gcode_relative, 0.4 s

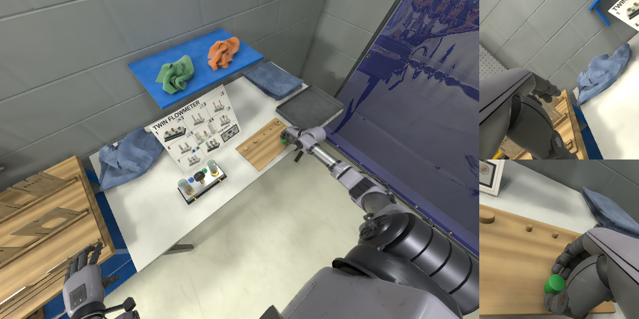R 464 -588 830, 14 13 -98, 93 -35 8, 30, tips 15 24 124, 22 69 125, 5 69 126, -11 40 66, -27 38 60. L 433 322 1016, 48 6 -88, -88 8 -47, 96, tips 15 12 123, 26 -105 124, 5 -106 125, -16 -106 122, -40 -102 103. Base. Head -39 62. Camera 210 -40 1614, 36 -29 -88, -63 -78 0

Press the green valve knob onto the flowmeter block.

T1 G91 G1 X-0.6 Y0.6 Z-1.4 A0.0 B0.0 C0.0 S18.2
T1 M100 (thumb) 0.1 2.5 0.0
T1 M100 (index) -0.6 -6.6 0.0
T1 M100 (middle) 0.0 -7.7 0.1
